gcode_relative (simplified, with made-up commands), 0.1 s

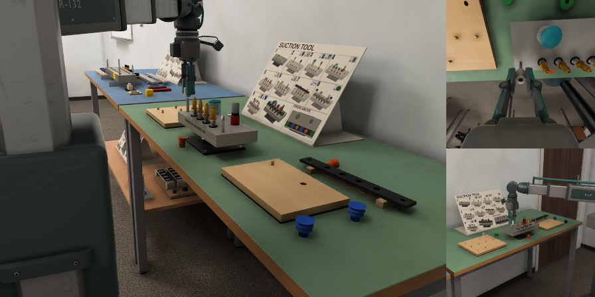R 527 -447 938, -1 -1 -100, -100 -9 1, 19. Base. Camera -490 -168 1109, 89 -34 -32, -35 -94 2

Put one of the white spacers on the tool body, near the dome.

G91 G1 X0.0 Y0.9 Z-2.0 A0.0 B0.0 C0.0 S15.0
